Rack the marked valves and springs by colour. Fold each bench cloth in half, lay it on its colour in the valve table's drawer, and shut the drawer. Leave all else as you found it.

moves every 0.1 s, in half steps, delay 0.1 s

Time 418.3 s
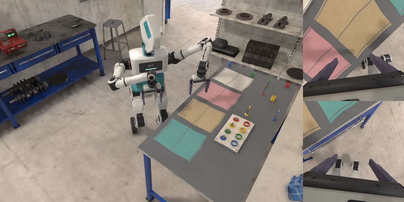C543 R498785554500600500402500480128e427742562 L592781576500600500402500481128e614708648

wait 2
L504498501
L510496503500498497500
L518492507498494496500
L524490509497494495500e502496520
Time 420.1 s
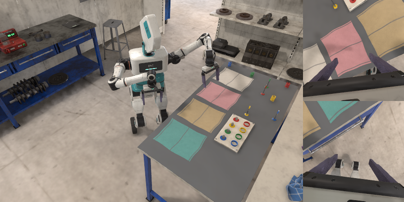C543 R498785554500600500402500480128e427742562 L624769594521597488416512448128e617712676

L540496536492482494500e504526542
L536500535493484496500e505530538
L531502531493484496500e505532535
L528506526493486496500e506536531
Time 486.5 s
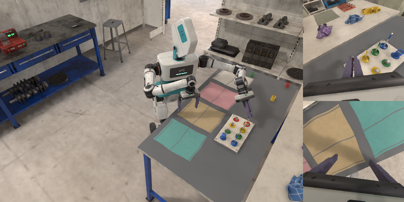C543 R565785534500600500403500474128e495742538 L672776500527571435408500462005e681752611

L502510501
L503516500
L501518498
L500518500
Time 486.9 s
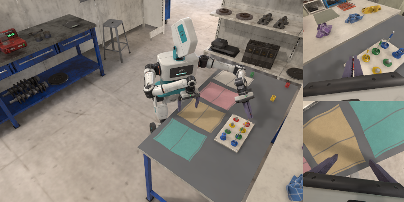C543 R565785534500600500403500474128e495742538 L673779500527571435408500461005e681753612

L499516502
hold
hold
hold
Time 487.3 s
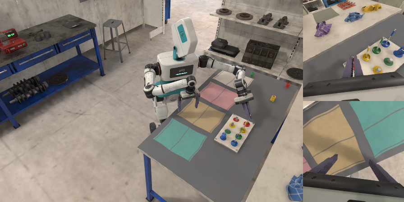C543 R565785534500600500403500474128e495742538 L673781500527571435408500462005e681754612

L500500500500500500530
hold
hold
hold
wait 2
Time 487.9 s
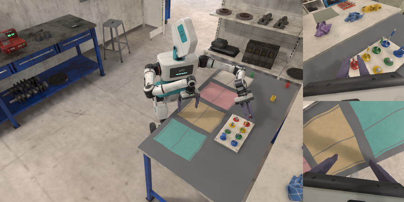C543 R565785534500600500403500474128e495742538 L673781500527571435408500462035e681754612

hold
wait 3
L499486504
L495472509
L494460513
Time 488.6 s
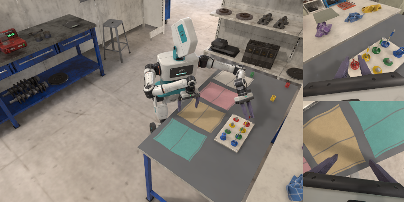C543 R565785534500600500403500474128e495742538 L672778501527571435408500462035e682753612

L496454517
L503452528500496500500
L510458542503492500500
L527474561502486501500e515482538
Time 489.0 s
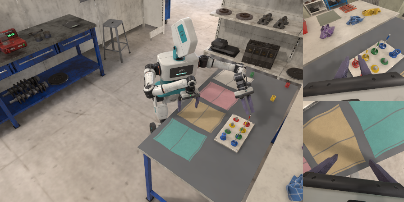C543 R565785534500600500403500474128e495742538 L673768508529571436409500459035e683749614

L544490578503482503506
L555498584503480503500
L557502581503478503500
L559504583505478504500
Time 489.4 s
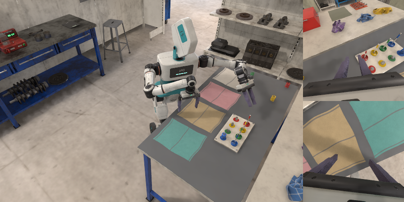C543 R565785534500600500403500474128e495742538 L682767523536572441415500448036e686748624

L559502585505478504504
L557502584503478503500
L556504583503478503500
L556504586505478504500
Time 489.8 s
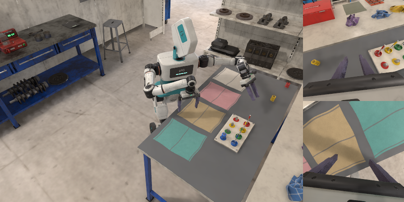C543 R565785534500600500403500474128e494742538 L695767542544574449425499434046e689748639

L558502587503478503504
L558502587504478501500
L556502586504478501500
L553502586503478503500
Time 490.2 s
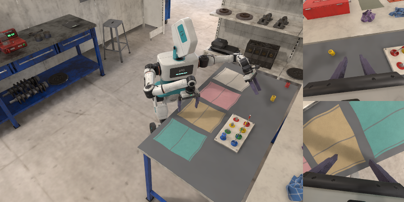C543 R565785534500600500403500474128e494742538 L709768563551576460439500421050e688747658

L549502588503478503500
L545502592503476503500
L543502595503476503506e483502561
L537504596502476504500
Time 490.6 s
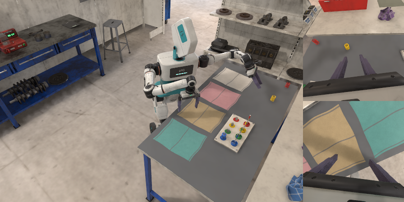C543 R565785534500600500403500474128e494742538 L719768581555578469451500413050e686746670

L532508597502474504500
L527512598503472503500
L523514600503472503500
L521514600503472503500
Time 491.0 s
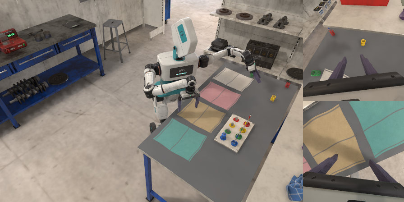C543 R565785534500600500403500474128e494742538 L726771606558579483472500404056e678746686

L518514601500472503500e465508552
L513516600500472503500
L509516601500472503500
L508516600503472503500
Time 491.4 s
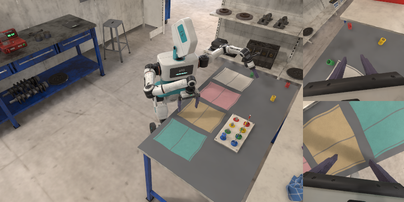C543 R565785534500600500403500474128e495742538 L729774628559581495493499400056e669747698

L508516597503472503500
L508516597500472503500e461506535
L506518593500474503500e461512535
L504524571502480501500
